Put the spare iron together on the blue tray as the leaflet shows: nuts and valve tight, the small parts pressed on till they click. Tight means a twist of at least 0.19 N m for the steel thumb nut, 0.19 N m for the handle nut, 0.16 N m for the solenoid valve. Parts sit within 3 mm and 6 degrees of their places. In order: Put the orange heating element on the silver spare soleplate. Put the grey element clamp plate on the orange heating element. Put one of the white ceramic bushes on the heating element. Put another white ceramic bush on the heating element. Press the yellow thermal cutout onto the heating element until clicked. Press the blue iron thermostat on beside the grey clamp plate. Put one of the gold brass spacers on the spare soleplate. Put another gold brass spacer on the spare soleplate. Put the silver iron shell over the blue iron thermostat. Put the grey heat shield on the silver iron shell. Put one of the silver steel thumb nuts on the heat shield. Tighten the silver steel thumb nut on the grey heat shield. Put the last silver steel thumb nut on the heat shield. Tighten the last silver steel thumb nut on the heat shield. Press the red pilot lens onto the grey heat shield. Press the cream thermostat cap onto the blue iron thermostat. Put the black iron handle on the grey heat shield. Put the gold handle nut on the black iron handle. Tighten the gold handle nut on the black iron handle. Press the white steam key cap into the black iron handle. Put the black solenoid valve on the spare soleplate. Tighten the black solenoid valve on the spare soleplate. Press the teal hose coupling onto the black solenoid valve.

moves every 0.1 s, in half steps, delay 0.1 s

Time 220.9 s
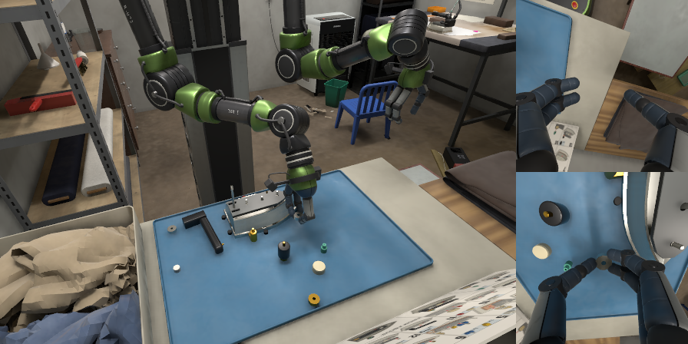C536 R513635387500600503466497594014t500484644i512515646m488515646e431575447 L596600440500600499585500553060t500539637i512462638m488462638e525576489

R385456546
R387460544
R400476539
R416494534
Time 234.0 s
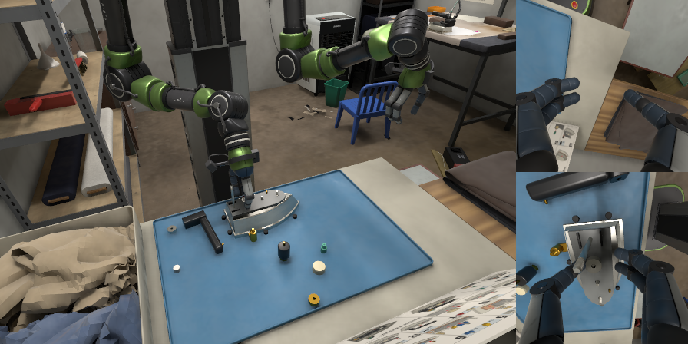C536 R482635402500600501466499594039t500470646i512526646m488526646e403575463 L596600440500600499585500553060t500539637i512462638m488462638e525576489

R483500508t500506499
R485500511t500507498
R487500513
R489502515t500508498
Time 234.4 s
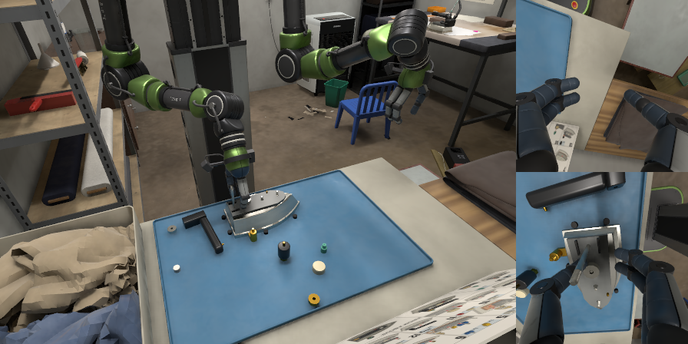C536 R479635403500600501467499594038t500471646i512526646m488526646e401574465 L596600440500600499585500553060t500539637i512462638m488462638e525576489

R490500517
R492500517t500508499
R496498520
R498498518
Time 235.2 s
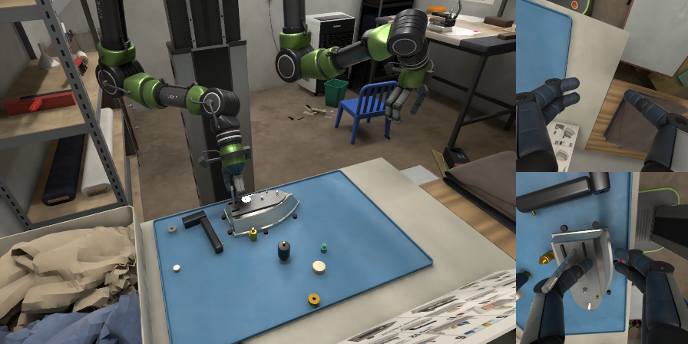C536 R478635408500600501467499594030t500478644i512526646m488526646e397573466 L596600440500600499585500553060t500539637i512462638m488462638e525576489

R507498515t500496501
R507498515t500496501
R509498513t500496501
R511500511t500496501
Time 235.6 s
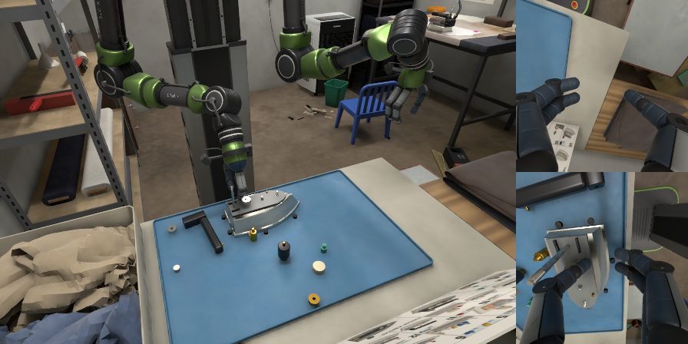C536 R479635410500600501467499594034t500475645i512526646m488526646e397573465 L596600440500600499585500553060t500539637i512462638m488462638e525576489

R513500507t500496501
R515500507
R516500505t500496501
R516500503t500495501
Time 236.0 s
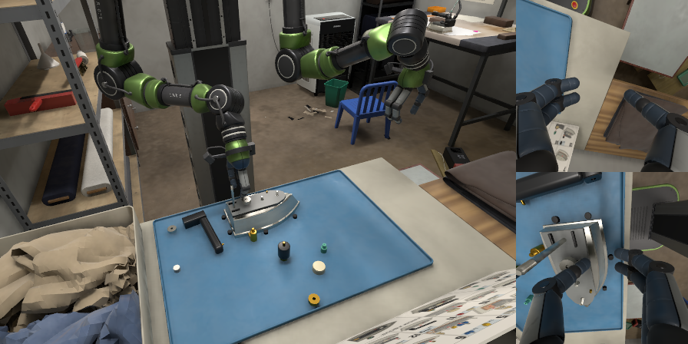C536 R481635411500600501467499594034t500475645i512526646m488526646e398574464 L596600440500600499585500553060t500539637i512462638m488462638e525576489

R514500499
R514500495t500495501
R515500493
R515502493t500494501
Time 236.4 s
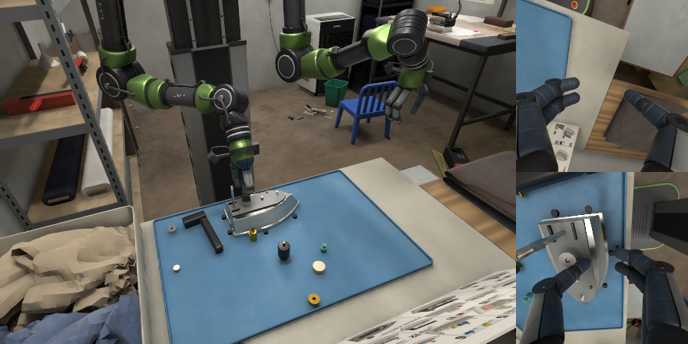C536 R484635411500600501466499594034t500474645i512526646m488526646e400574462 L596600440500600499585500553060t500539637i512462638m488462638e525576489

R511502491
R507502489
R505502486
R505502486
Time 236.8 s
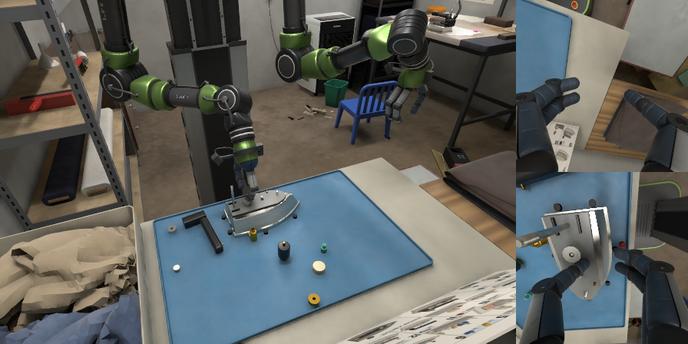C536 R486635409500600501466499594036t500473646i512526646m488526646e402575462 L596600440500600499585500553060t500539637i512462638m488462638e525576489

R503500486
R501500486
R497500486
R497500486t500497500
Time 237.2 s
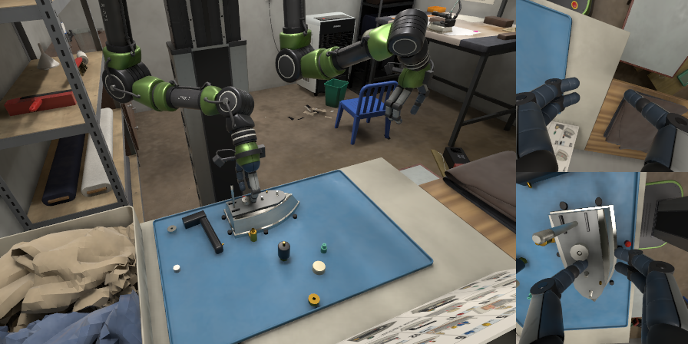C536 R487635407500600501466499594038t500471646i512526646m488526646e404575461 L596600440500600499585500553060t500539637i512462638m488462638e525576489

R495500486t500498500
R493500485
R491500487
R489500489t500501499
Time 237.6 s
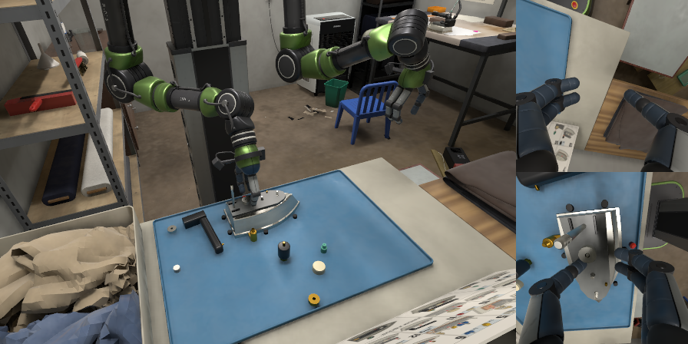C536 R486635404500600501466499594039t500469646i512526646m488526646e405575461 L596600440500600499585500553060t500539637i512462638m488462638e525576489

R489500493t500502499
R487500493t500503500
R487498493t500503500
R484498497t500504500
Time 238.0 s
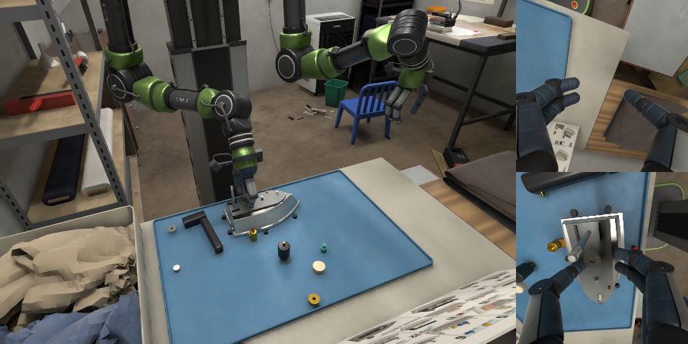C536 R484635402500600501466499594038t500470646i512526646m488526646e405575462 L596600440500600499585500553060t500539637i512462638m488462638e525576489

R482500500
R480500502
R480500504t500505499
R482500504
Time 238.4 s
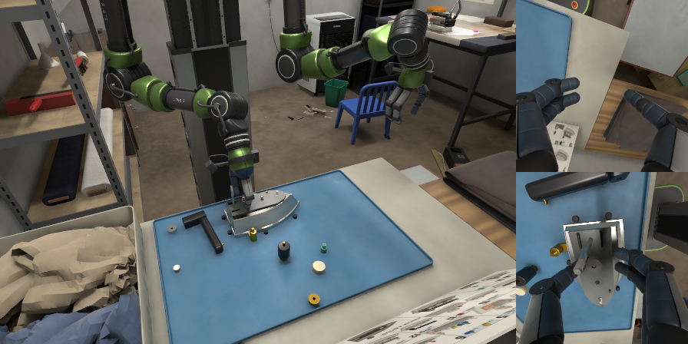C536 R482635402500600501466499594039t500470646i512526646m488526646e403575463 L596600440500600499585500553060t500539637i512462638m488462638e525576489

R483500508t500506499
R485500511t500507499
R485500511
R487500511t500507499
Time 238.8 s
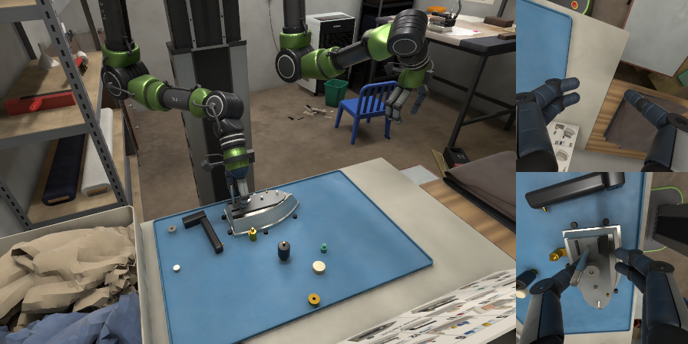C536 R479635403500600501466499594037t500471646i512526646m488526646e401574465 L596600440500600499585500553060t500539637i512462638m488462638e525576489

R489500513t500507499
R493500515
R494498518
R496498518
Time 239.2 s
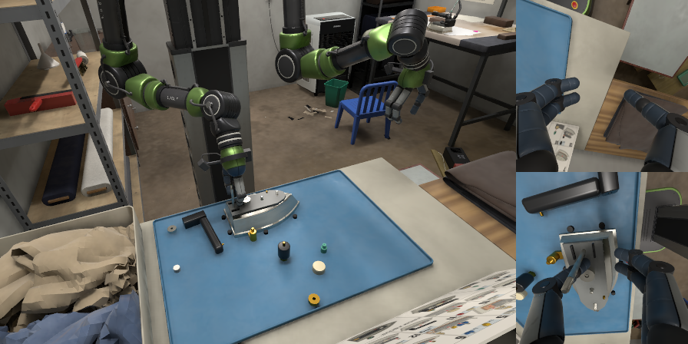C536 R478635405500600501467499594033t500475645i512526646m488526646e399574466 L596600440500600499585500553060t500539637i512462638m488462638e525576489

R496498518
R499500516t500501499
R503500516t500500499
R506500517t500499500
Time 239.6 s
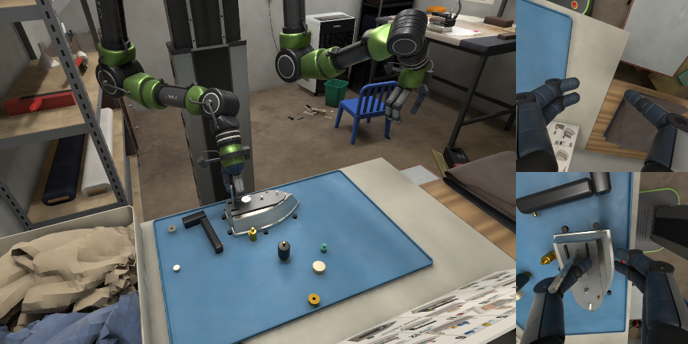C536 R477635407500600501467499594031t500477644i512526646m488526646e397573466 L596600440500600499585500553060t500539637i512462638m488462638e525576489

R507500515t500497500
R507500515t500497501
R509500513t500496501
R511500511t500496501
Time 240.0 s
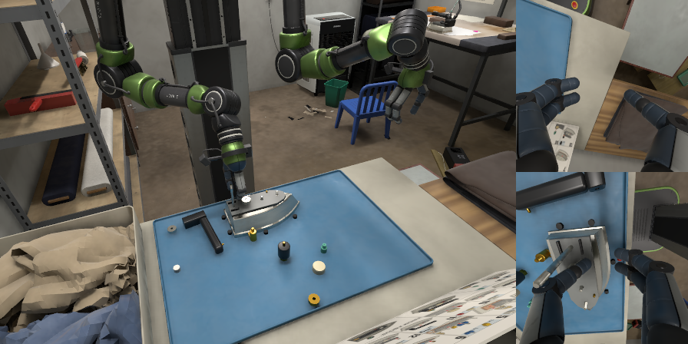C536 R478635410500600501467499594033t500476645i512526646m488526646e397573465 L596600440500600499585500553060t500539637i512462638m488462638e525576489

R515500507t500496501
R517500508t500495501
R520500506
R518500504t500494501
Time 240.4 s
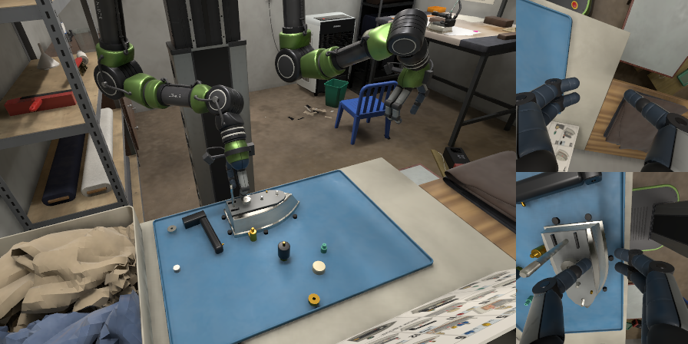C536 R481635411500600501467499594033t500476645i512526646m488526646e398574464 L596600440500600499585500553060t500539637i512462638m488462638e525576489

R516500499t500493501
R514500495t500493502
R515500493t500492502
R515500491
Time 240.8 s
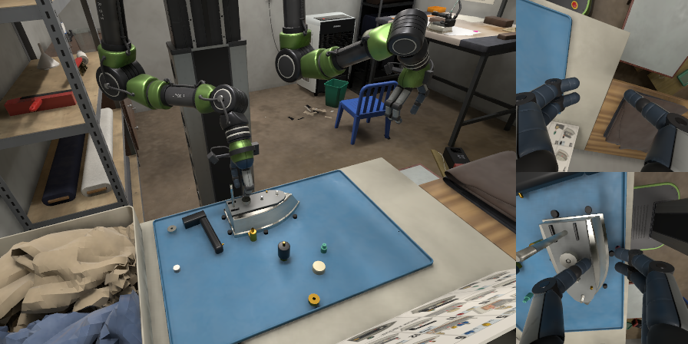C536 R484635411500600501466499594033t500475645i512526646m488526646e400574462 L596600440500600499585500553060t500539637i512462638m488462638e525576489

R511502493t500491502
hold
Rt500492501
hold
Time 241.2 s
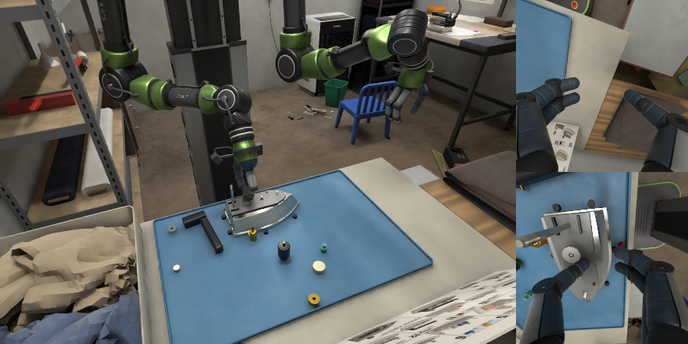C536 R485635410500600501466499594036t500473646i512526646m488526646e401575462 L596600440500600499585500553060t500539637i512462638m488462638e525576489

hold
hold
R499500492
R501500486
R504500482
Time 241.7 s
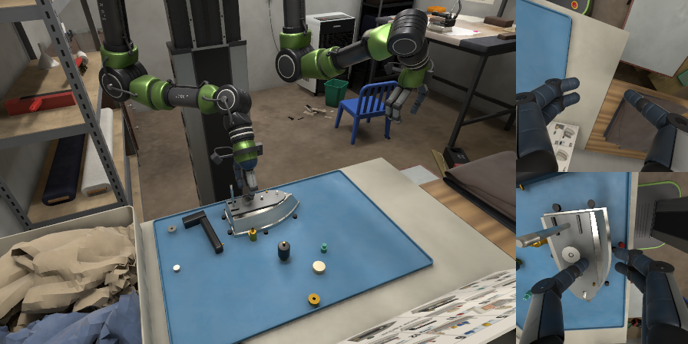C536 R485635410500600501466499594036t500472646i512526646m488526646e402575462 L596600440500600499585500553060t500539637i512462638m488462638e525576489

R504500482
R501500484
R497500486
R495500487t500498500
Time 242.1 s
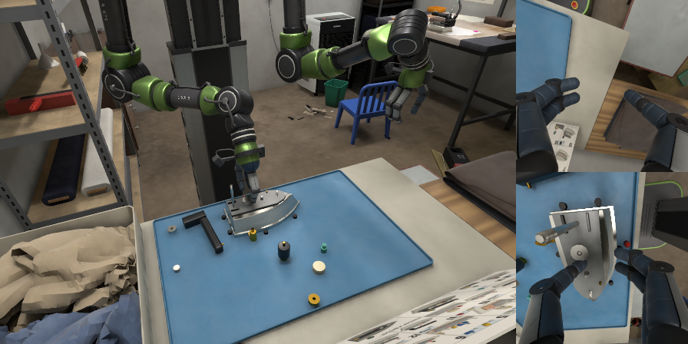C536 R487635407500600501466499594040t500469646i512526646m488526646e404575461 L596600440500600499585500553060t500539637i512462638m488462638e525576489

R495500487t500499500
R495500487t500501500
R493500487t500502499
R489500489t500503499
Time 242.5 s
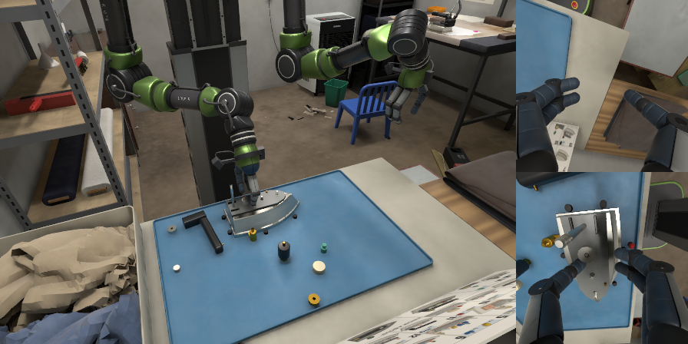C536 R486635405500600501466499594040t500468646i512526646m488526646e405575461 L596600440500600499585500553060t500539637i512462638m488462638e525576489

R487500491t500503499
R487500493t500503500
R486500495t500504500
R484500497
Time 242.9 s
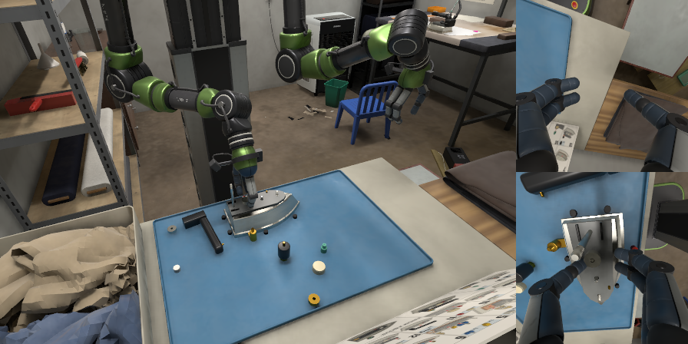C536 R485635403500600501466499594039t500470646i512526646m488526646e404575462 L596600440500600499585500553060t500539637i512462638m488462638e525576489

R482500498t500504500
R482500500t500504499
R482500502t500505499
R482500502
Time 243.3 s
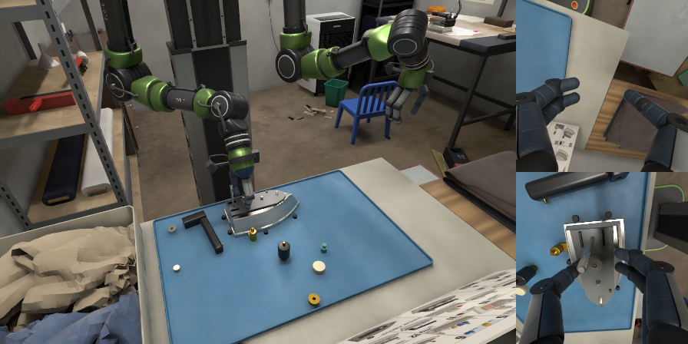C536 R482635402500600501466499594038t500471646i512526646m488526646e403575463 L596600440500600499585500553060t500539637i512462638m488462638e525576489

R484500504t500506499
R485500509
R487500513
R487500513
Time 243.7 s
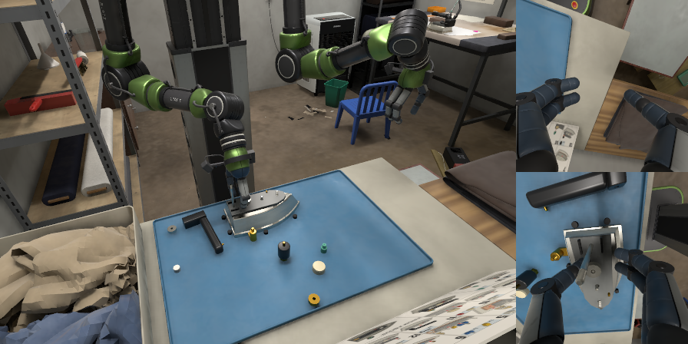C536 R480635403500600501466499594037t500472646i512526646m488526646e401574465 L596600440500600499585500553060t500539637i512462638m488462638e525576489

R487500515t500505499
R491500515t500506499
R494500518t500505499
R496498518
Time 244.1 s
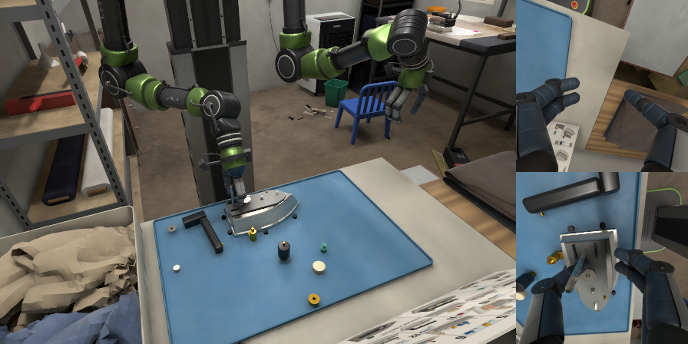C536 R478635405500600501467499594033t500476645i512526646m488526646e399574466 L596600440500600499585500553060t500539637i512462638m488462638e525576489

R498498518
R498498518t500499500
R503500516
R505500514t500498500
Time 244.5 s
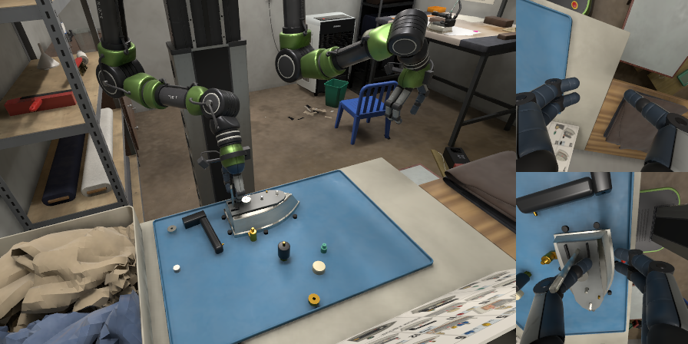C536 R477635407500600501466499594032t500476645i512526646m488526646e397573466 L596600440500600499585500553060t500539637i512462638m488462638e525576489

R507498513t500498500
R509498515t500497501
R511498515t500497501
R513500513t500497501
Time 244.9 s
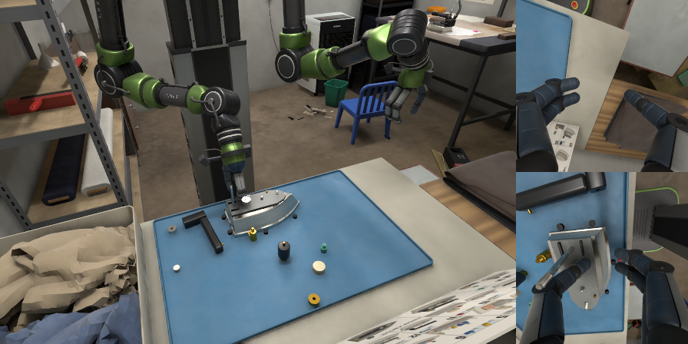C536 R478635409500600501467499594034t500475645i512526646m488526646e397573465 L596600440500600499585500553060t500539637i512462638m488462638e525576489

R513500509t500497501
R515500507
R518498506t500496501
R516498503
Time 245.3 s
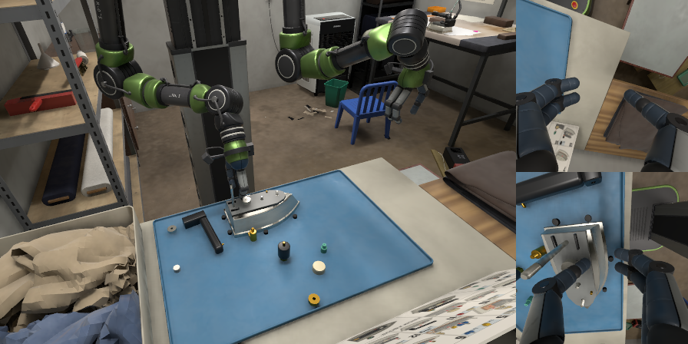C536 R480635411500600501467499594034t500475645i512526646m488526646e398574464 L596600440500600499585500553060t500539637i512462638m488462638e525576489

R516500499t500495501
R514500497
R515500493t500494501
R515500491
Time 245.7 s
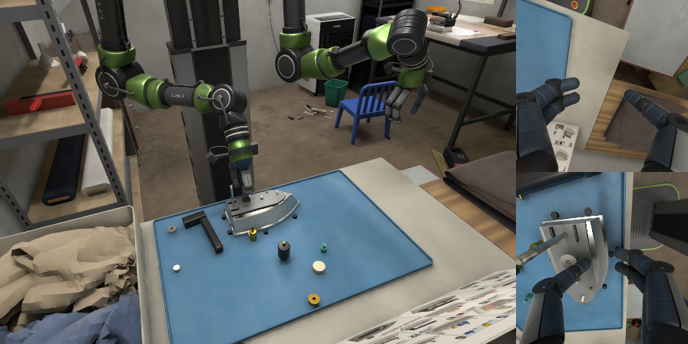C536 R483635411500600501466499594033t500475645i512526646m488526646e399574463 L596600440500600499585500553060t500539637i512462638m488462638e525576489

R513500489t500493501
R511500487
R507502487t500492501
R505502484
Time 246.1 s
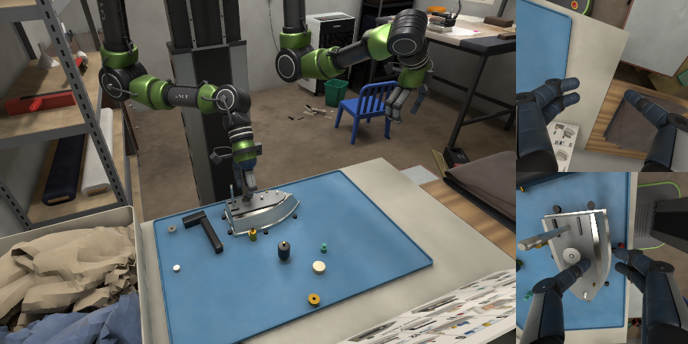C536 R485635410500600501466499594033t500475645i512526646m488526646e402575462 L596600440500600499585500553060t500539637i512462638m488462638e525576489

R503502484t500492501
R499502484t500493501
R497500484
R493500485t500497501
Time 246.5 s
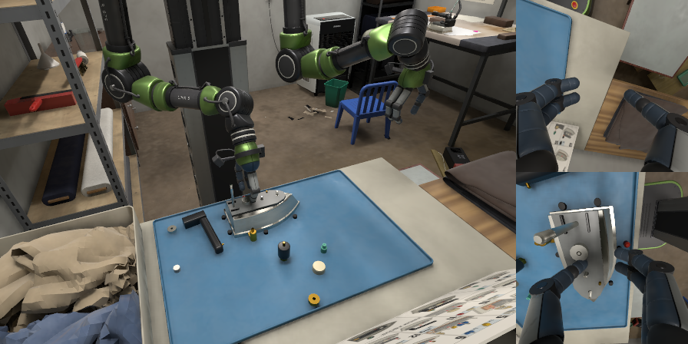C536 R486635407500600501466499594039t500470646i512526646m488526646e404575461 L596600440500600499585500553060t500539637i512462638m488462638e525576489

R493502485t500498501
R493502487
R491502487t500501500
R489502489t500501500
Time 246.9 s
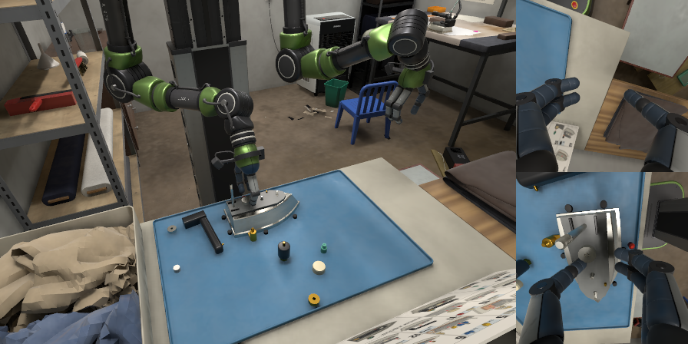C536 R486635405500600501466499594040t500469646i512526646m488526646e404575462 L596600440500600499585500553060t500539637i512462638m488462638e525576489

R487502489t500502500
R485502491t500502500
R485502493t500503499
R484502495
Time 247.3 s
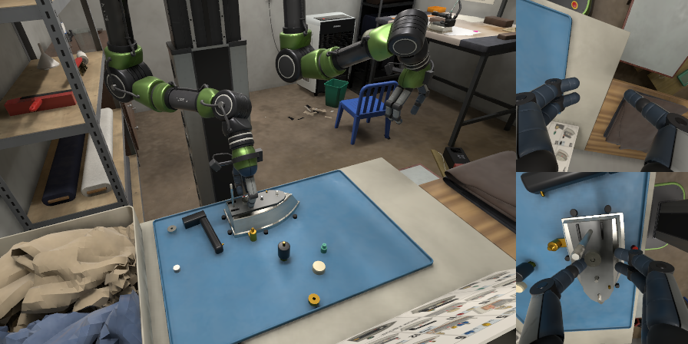C536 R484635403500600501466499594038t500471646i512526646m488526646e404575462 L596600440500600499585500553060t500539637i512462638m488462638e525576489

R484500499t500503499
R484500501
R484500503
R484500504t500504500
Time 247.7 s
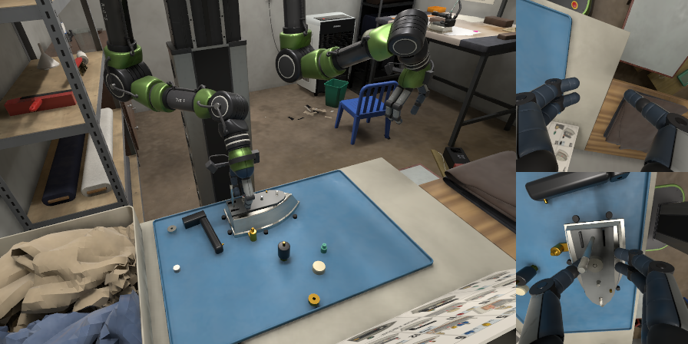C536 R482635402500600501466499594038t500471646i512526646m488526646e403575463 L596600440500600499585500553060t500539637i512462638m488462638e525576489

R485498507t500505500
R485498509
R487500511t500505499
R487500513t500506499
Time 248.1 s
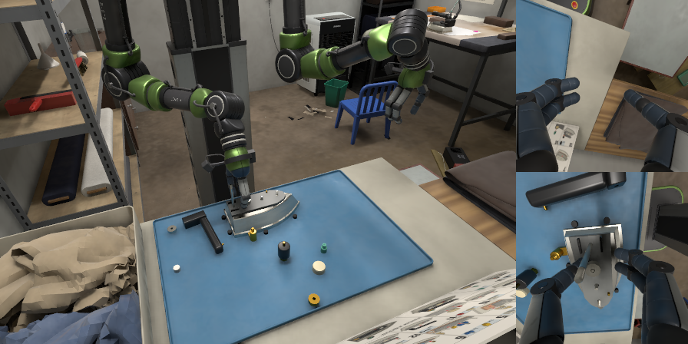C536 R480635403500600501466499594038t500471646i512526646m488526646e401574465 L596600440500600499585500553060t500539637i512462638m488462638e525576489

R487500515
R491498515
R494498518t500506498
R496498518
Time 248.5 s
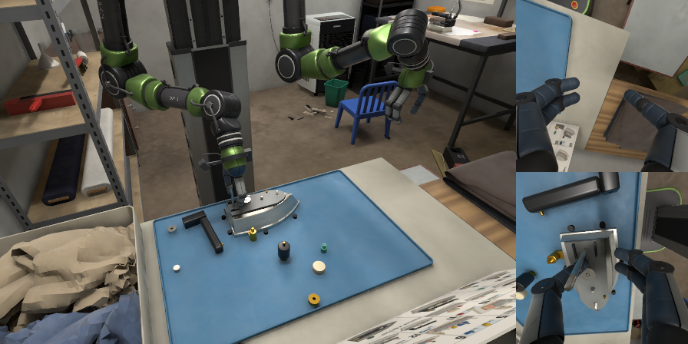C536 R478635405500600501467499594035t500473646i512526646m488526646e399574466 L596600440500600499585500553060t500539637i512462638m488462638e525576489

R496500518
R499500516
R503500516t500501500
R507498515
